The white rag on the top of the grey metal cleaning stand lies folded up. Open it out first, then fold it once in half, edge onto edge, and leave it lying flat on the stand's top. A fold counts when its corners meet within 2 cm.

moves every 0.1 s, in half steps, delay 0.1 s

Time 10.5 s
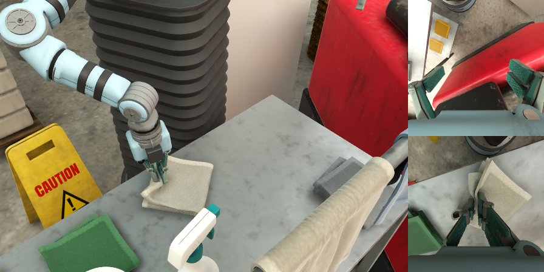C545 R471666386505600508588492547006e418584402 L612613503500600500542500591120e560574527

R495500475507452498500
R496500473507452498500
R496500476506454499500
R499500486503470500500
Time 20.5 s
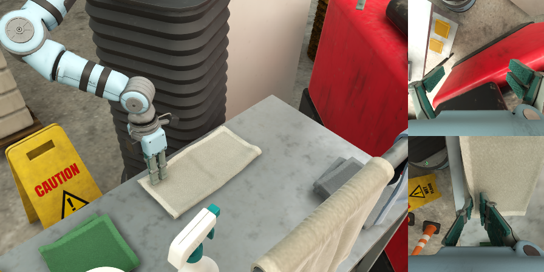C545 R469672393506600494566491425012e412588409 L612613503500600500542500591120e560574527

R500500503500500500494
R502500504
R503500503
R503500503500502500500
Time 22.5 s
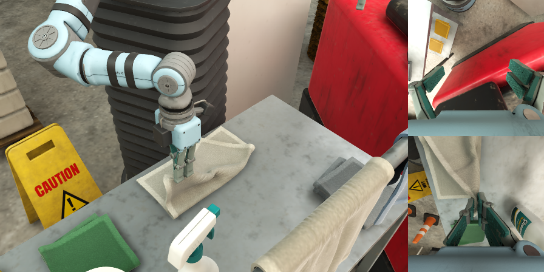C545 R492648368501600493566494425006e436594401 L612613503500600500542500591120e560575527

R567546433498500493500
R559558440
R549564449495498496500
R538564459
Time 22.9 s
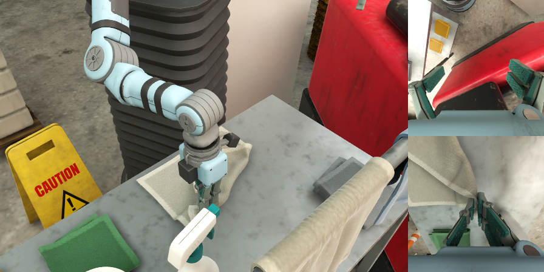C545 R502658357504600495566493425006e458600404 L612614503500600500542500591120e560575527

R532564464494500495500
R528562469
R519542479
hold
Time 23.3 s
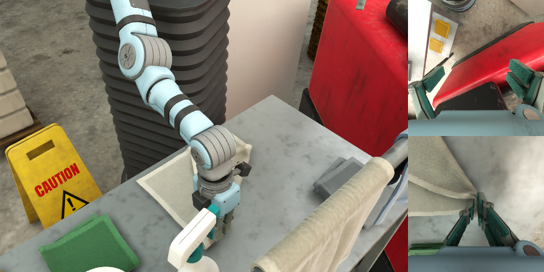C545 R508670351506600493565491425006e473596404 L612614503500600500542500591120e560575527

hold
R500500500
R500500500497498500520
R507504495496498499500
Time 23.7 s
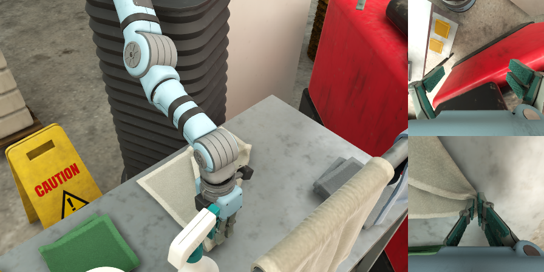C545 R508670351506599492566490425007e472597404 L612613503500600500542500591120e560574527

R513504487493500497522
R524488473488502493500
R529468467483500492507
R518448491490490497500
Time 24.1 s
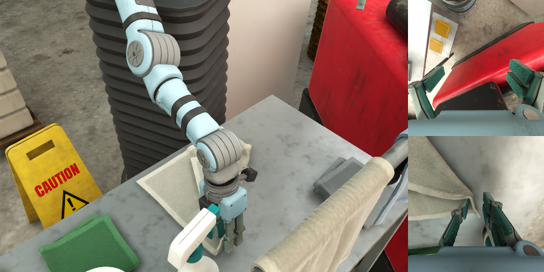C545 R513666346510598483566481427036e474596404 L612614503500600500542500591120e560574527

R497442526499476502503
R476462571503456505500
R460490604507440508500
R454508620507434508500
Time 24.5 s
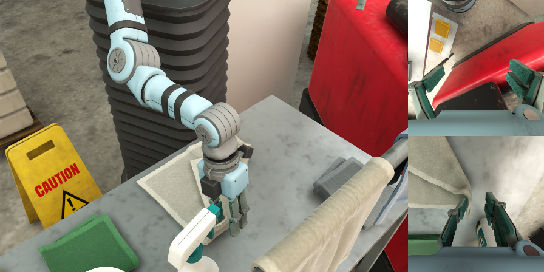C545 R509660358511598486583483447039e458604406 L612614503500600500542500591120e560574527

R453512622508432509504
R453512624509430508500
R455510623511430506500
R455510623509430505500
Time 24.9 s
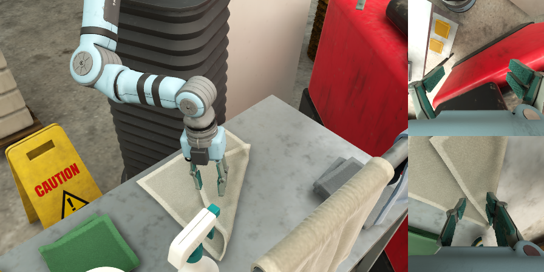C545 R499662386511599495599488497043e438607411 L612614503500600500542500591120e560574528

R458510613507436503500
R471506574509458502500
hold
R498502506
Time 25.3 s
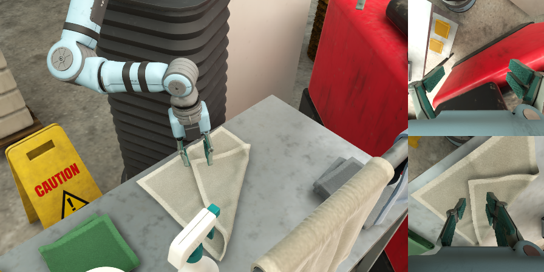C545 R494662398511599500597489521043e429607414 L612613504500600500542500591120e560574527

L501502498
hold
hold
R501534486500496503500
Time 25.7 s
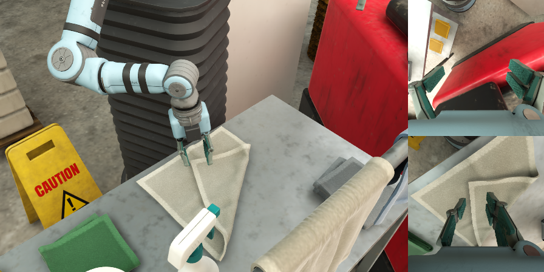C545 R494663398511599501597489521043e430607414 L612614503500600500542500591120e560575527

R503562474501494506500
R502554478
R500526490
hold
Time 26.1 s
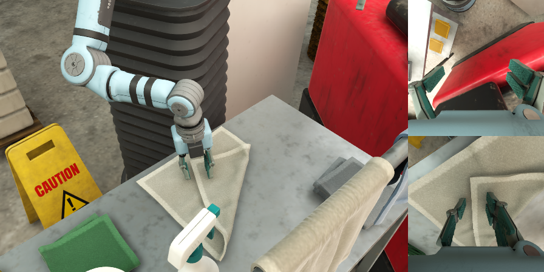C545 R495672394508600502597491524043e435611417 L612614503500600500542500591120e560575527

R499500504498498499490
hold
R499500504500500500480
hold
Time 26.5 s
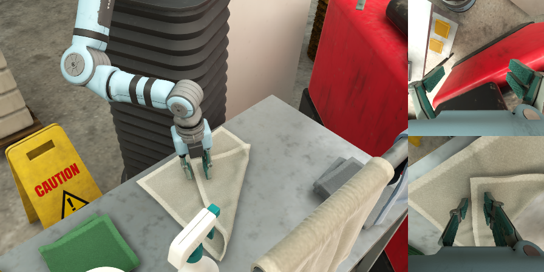C545 R494672395509600502597491524024e434612418 L612614504500600500542500591120e560575527

R499500502500500500487
R499500502
R499500504500502500493
R499500504500500500495
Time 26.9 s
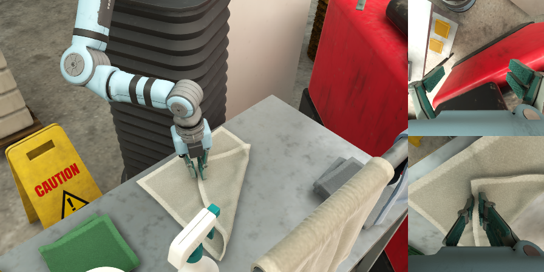C545 R494672395509600502597491524004e434612418 L612614503500600500542500591120e560575527

R499500504
hold
R500500503502502501500
R499500504500500500500
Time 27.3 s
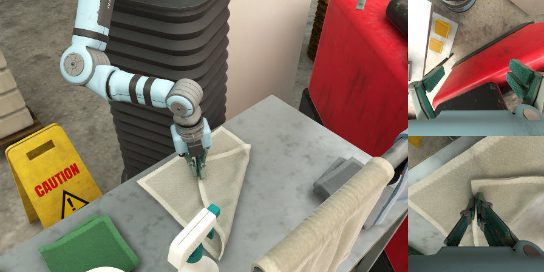C545 R494672396508600502597491524003e434612418 L612614503500600500542500591120e560575527

R500494503500498500500
R510468500
R520444498
R516456500500500500495
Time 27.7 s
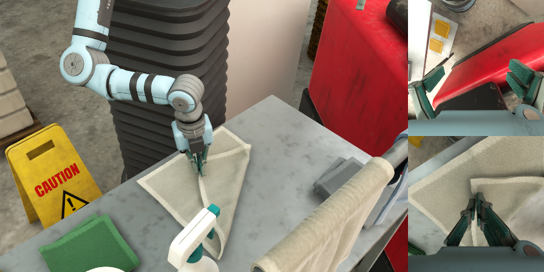C545 R496667396509600502596491525002e435610416 L612614503500600500542500591120e560575527

R508482499
hold
R500500500
hold
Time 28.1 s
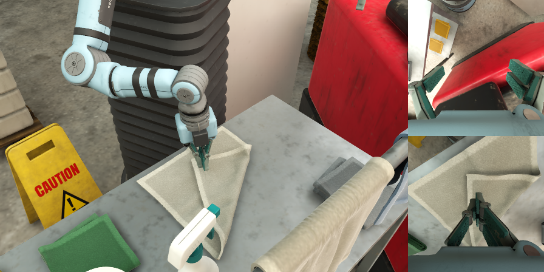C545 R497664396509600502596491525000e436610415 L612614503500600500542500591120e560575527

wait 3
R497506497500502500519
R494510495500504500538
R493514497500504500500
R493516499500504500527
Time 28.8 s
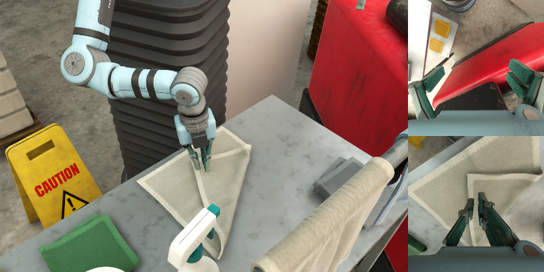C545 R496666395509600502597491523036e435610415 L612614503500600500542500591120e560575527

R494526501
R494534501
R497528500
R499514502
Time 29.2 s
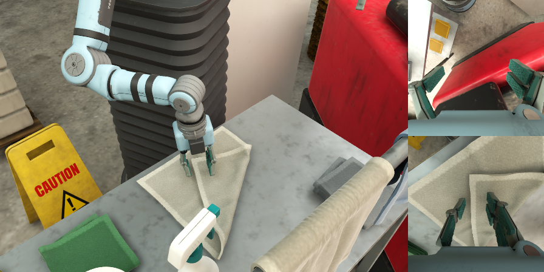C545 R495672395508600502597491522044e435612418 L612614503500600500542500591120e560575528

R500504503500498500500
R500500503500498500489
R500500503
R499500502500502500490
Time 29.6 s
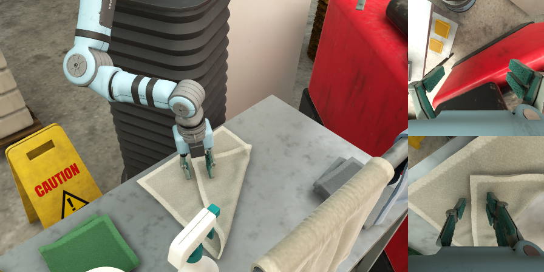C545 R495673396508600502597491523034e435612418 L612614503500600500542500591120e560575527

R497500503500500500490
R499500504500498500490
R499500504500500500490
R500500503500502500490
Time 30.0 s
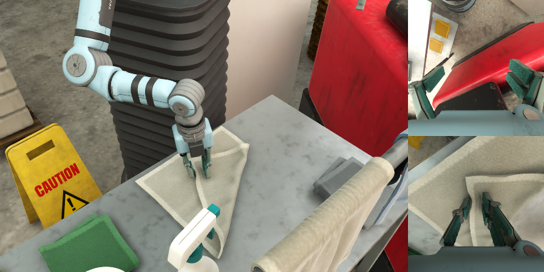C545 R495673396508600502597491522021e435612419 L612614503500600500542500591120e560575527

R499500502500500500490
R497500503500498500493
R499500504500500500494
hold
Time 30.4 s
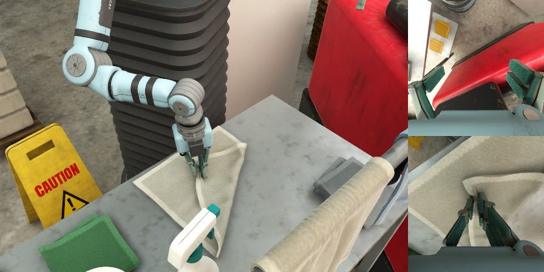C545 R495673397508600502597491523007e434613419 L612614503500600500542500591120e560575527

R500500503500500500500
R500494503500498500500
R509468502
R518446499
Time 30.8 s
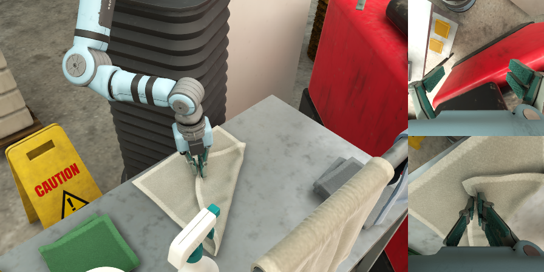C545 R495672397508600502597491523007e435612418 L612614503500600500542500591120e560575527

R517454498
hold
hold
hold
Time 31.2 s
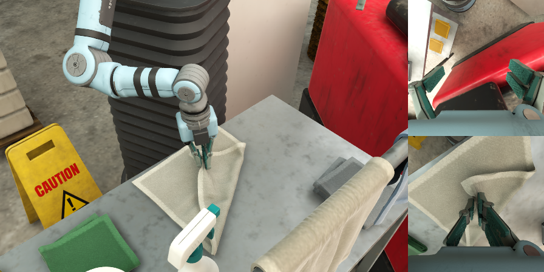C545 R498665397508600502597491523007e436611416 L612614503500600500542500591120e560575527

hold
R531474487500514500500
R563450476499528502500
R575444474499542502500
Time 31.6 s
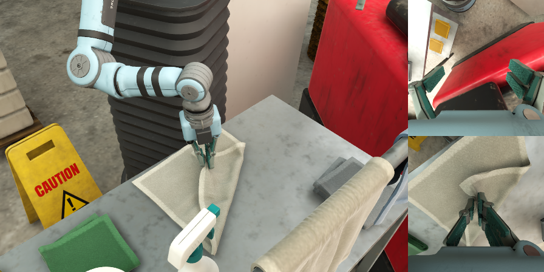C545 R505658394508600501599492511007e443612415 L612613503500600500542500591120e560575527

R574454478499550502500
R572464481498554499500
R574474482498554499500
R576492482498556499500
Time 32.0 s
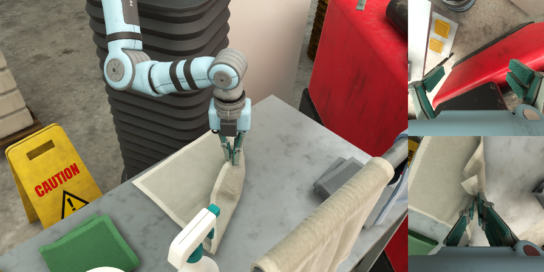C545 R520652390508600498596492473007e462612416 L612614503500600500542500591120e560575527

R580510480498558499500
R579528482497556497500
R575538484497554497500
R569548484495544496490
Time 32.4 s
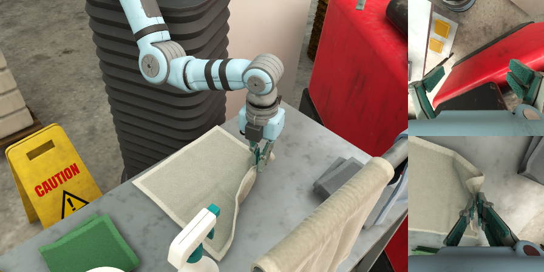C545 R534657386506600497581493442006e481609421 L612614503500600500542500591120e560575527

R561552485495532496500
R554558487495524496500
R546554488494520495500
R529536493
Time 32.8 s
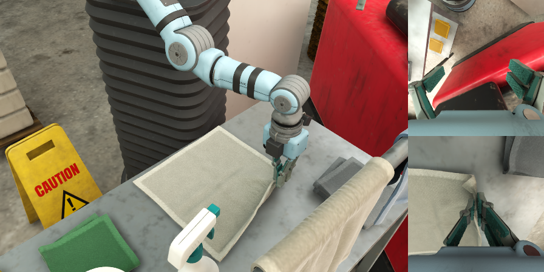C545 R546669384506600494568491427005e494601422 L612614503500600500542500591120e560575527

hold
hold
hold
hold
